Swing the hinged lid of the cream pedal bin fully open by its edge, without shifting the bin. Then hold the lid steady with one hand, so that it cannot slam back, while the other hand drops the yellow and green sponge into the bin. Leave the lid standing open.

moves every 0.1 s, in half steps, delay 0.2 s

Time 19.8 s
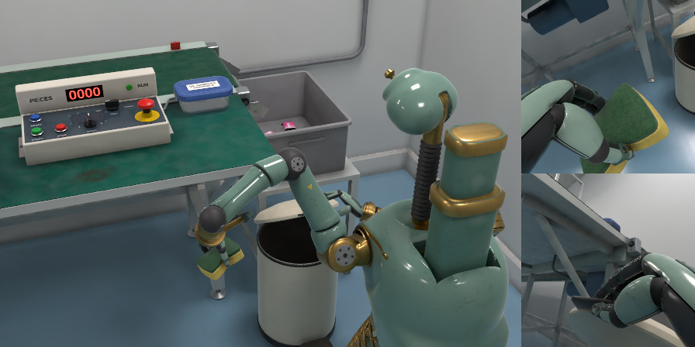C533 R539773631406531485466423554005t512530604i518547604m503548605e642782619 L475753556529595507562487423039t512488605i518437606m504437606e516695564

R478438563466506490500e475402545
R476442567465506492500e471408532
R476448571465508492500e468412521
R474456575467512493500t501502500
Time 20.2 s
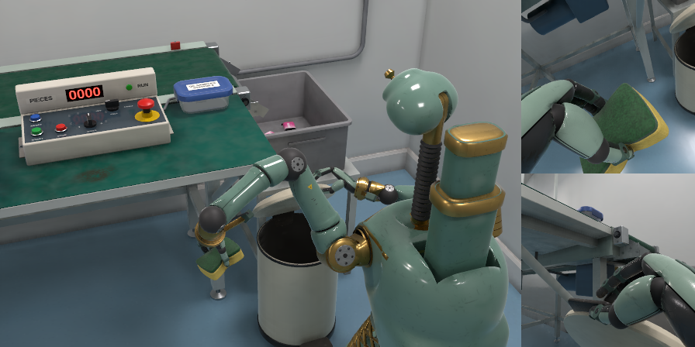C533 R535760642408535481463440571011t513527605i518550605m503551605e638761632 L475753556529595507562487423039t512488605i518437606m504437606e516696564

R474462575468514496500t501503500
R473468577469516499500
R472474578470518500500
R473482577473520503500
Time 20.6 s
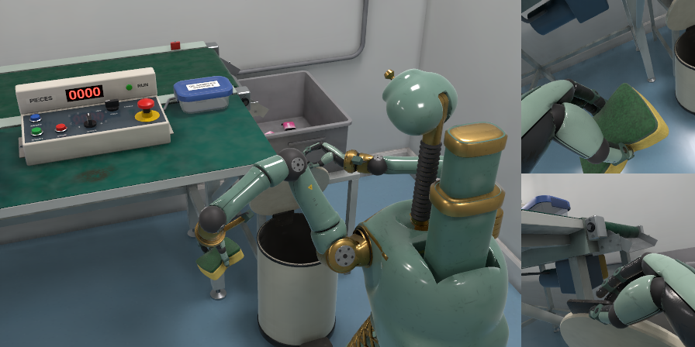C533 R529750658409534478465462586011t513527605i518550605m503551605e630744635 L475753556529595507562487423039t512488605i518437606m504437606e516696564

R474490570476522505500t500502499
R479496557483522506500
R485500544488522505500
R488504534491520504500t499500500
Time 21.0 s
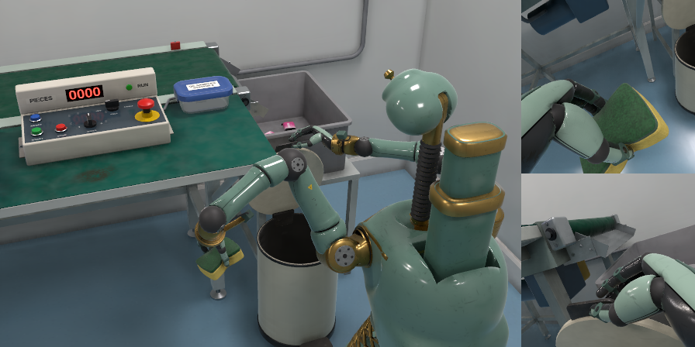C533 R522746675406529484478480596009t513529605i518550605m503551605e615736632 L475753556529595507562487423039t512488605i518437606m504437606e516696564

R490504526495516504500
R494502515498510503500t500503499
R500500504499504502500t500504499
hold
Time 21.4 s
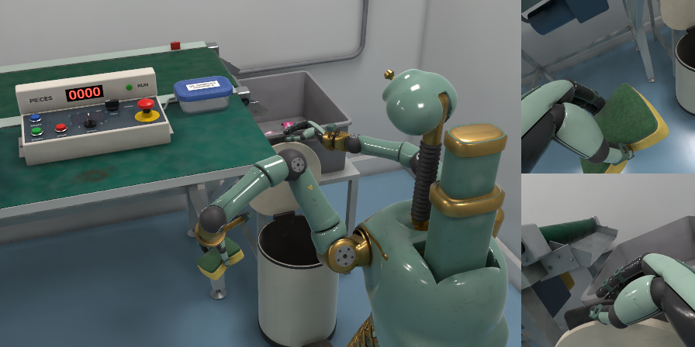C533 R519746684403525495492487599011t513526605i518550605m503551605e605737628 L475753556529595507562487423039t512488605i518437606m504437606e516696564

Rt501507498
Ri500498500m500499500 L502500501
R501504498t501505499i500494500m500496500 L509510517503502499500
R500504500500502500500t501503500 L518526538507504499500
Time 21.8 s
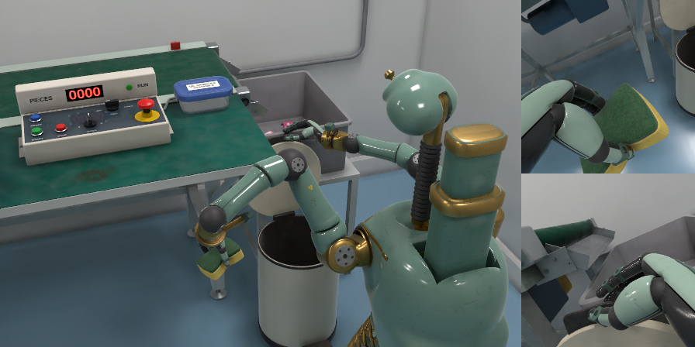C533 R518745685403524497493487599013t512524605i518550605m503551605e603737627 L475753556529595507562487423039t512488605i518437606m504437606e516696564

R500506500i500494499m500495500 L527540559513504498500
R500506500499502502500i500496499m500495500 L536546571513504498500
R500506500i500497500m500495500 L541546578511504497500
Rt500512497i500497499m500500499 L543544583508506498500
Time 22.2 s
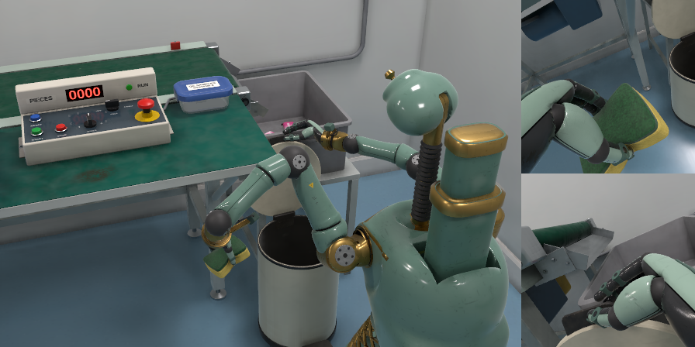C533 R518746685403524498494487599010t513522606i518544605m503546605e603738627 L479759566531594512560491420039t512488605i518437606m504437606e518696567

Rt501523493i499491496m500498498 L542542588506506501500
Rt503534486i498484491m501494496 L543538591505506503500
Rt504539481i498484489m501492495 L546536590503506504500
Ri498484490 L546536590500504504500
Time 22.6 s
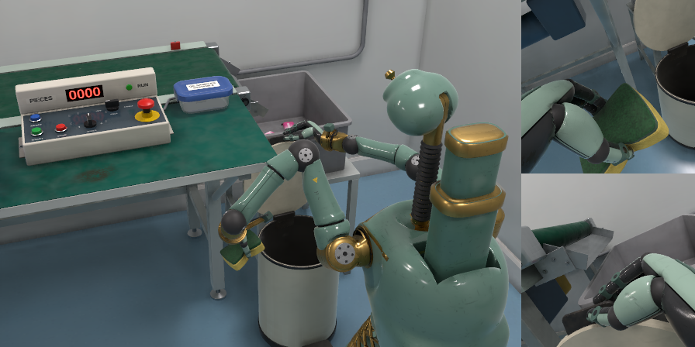C533 R518746685403523497495488599004t513524605i517538604m503543604e602738627 L488769584531594515557495418039t512488605i518437606m504437606e523698577

R501504503t504536482m500497498 L549538589500504504500
L553542585499504506500e551514528
L558546581499504506500e542504512
L560548577499504506500e531502506
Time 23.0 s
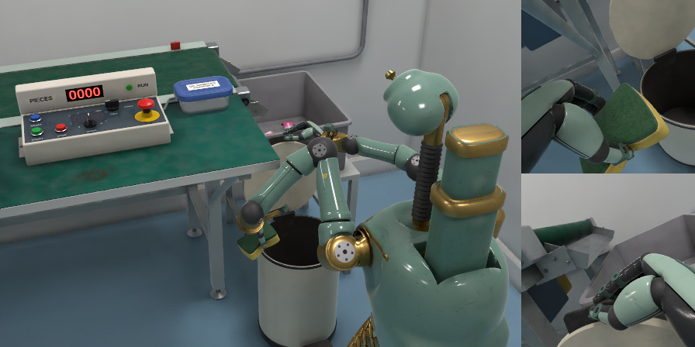C533 R518746685403523497494488599000t513526605i517538603m505539602e602738627 L498777604529595513554496416039t512488605i518437606m504437606e535702588

L560550577499504506500e521506507
L558550576502504505500e514514512
L557546578505504503500e506520517
L554542583506504501500e502524522
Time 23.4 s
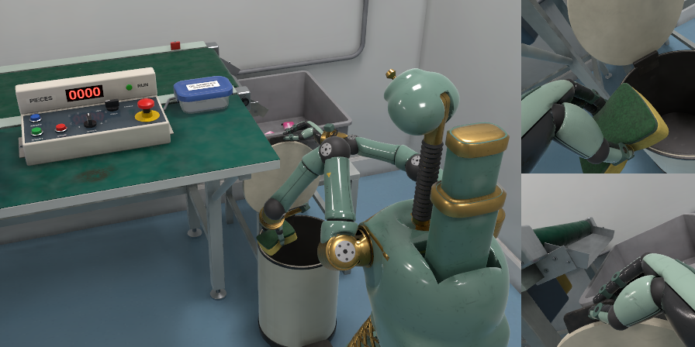C533 R518746685403523497494488599000t514526605i517539603m505539602e602738627 L511788621525596511551496414039t512488605i518437606m504437606e542704590

L549534580509502500500e499526522
L543528575511500497500e497526521
L537520564512498495500e493524517
L532514557510496494500e489520512
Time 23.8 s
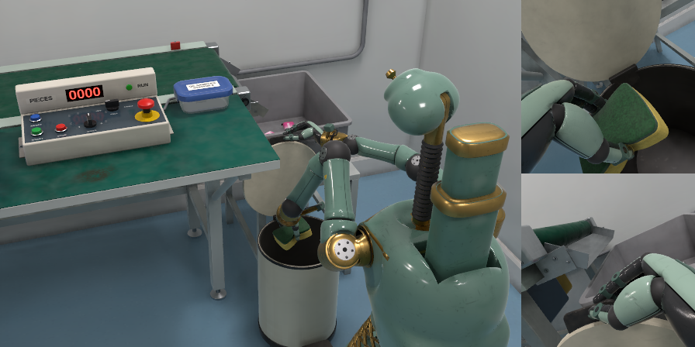C533 R518746685403523497494488599000t514526605i517539603m505539602e602738627 L522797637524596514550500413039t512488605i518437606m504437606e543709595

L521508537e491512509
L507502516
L501500503503500499500
hold
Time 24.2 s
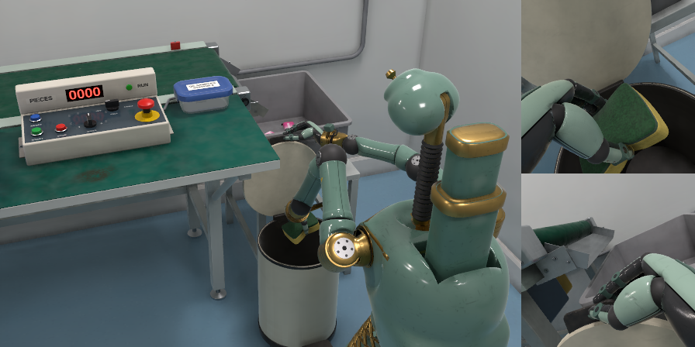C533 R518746685403523497494488599000t514526605i517539603m505539602e602738627 L527800647527595519551503414039t512488605i518437606m504437606e541713597

hold
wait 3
L497500501
hold
hold
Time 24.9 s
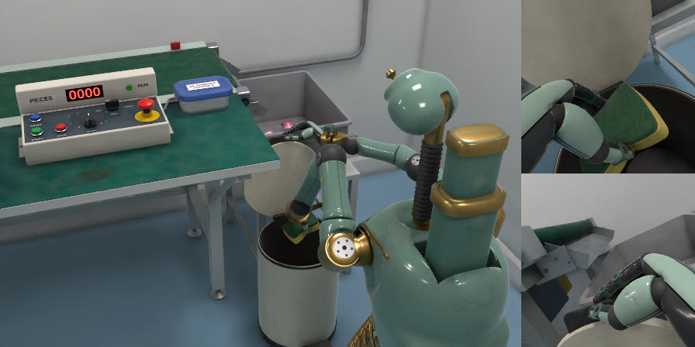C533 R518746685403523497494488599000t514526605i517539603m505539602e602738627 L527800648527594520551503414039t512488605i518437606m504437606e541713598

L500502500
Lt500496500i500501500m499500500
Lt500507501i500490501m500490501
Lt500516500i500481500m500481500
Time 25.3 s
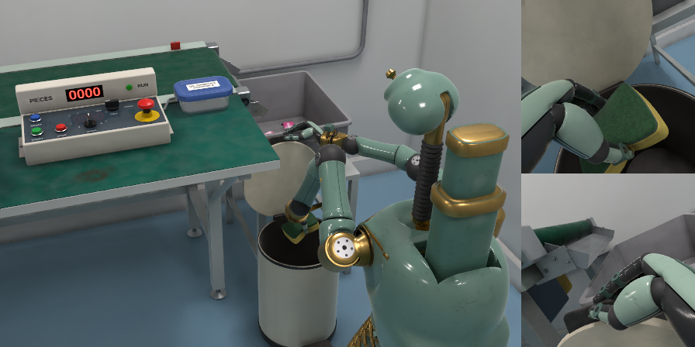C533 R518746685403523497494488599000t514526605i517539603m505539602e602738627 L527800648527594520551503414039t512488605i518437606m504437606e541713598

L500500500t501516499i500481499m500481499
Lt501513498i500486498m500485498
Lt500505499i500495499m500494499
hold
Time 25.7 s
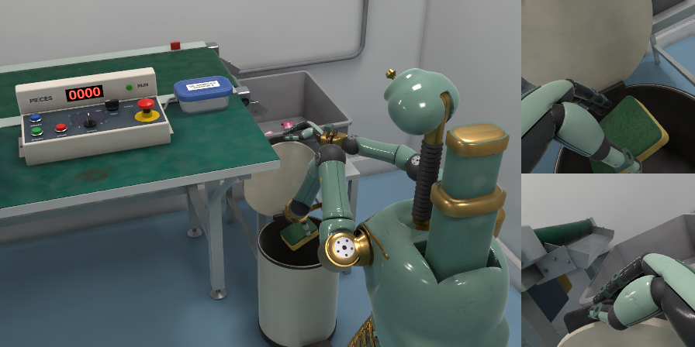C533 R518746685403523497494488599000t514526605i517539603m505539602e602738627 L527800648527594520551503414075t513504605i518416606m503417606e541713598

Lt500499500m500501500
hold
Lm500501500
Rt503533485i498485491
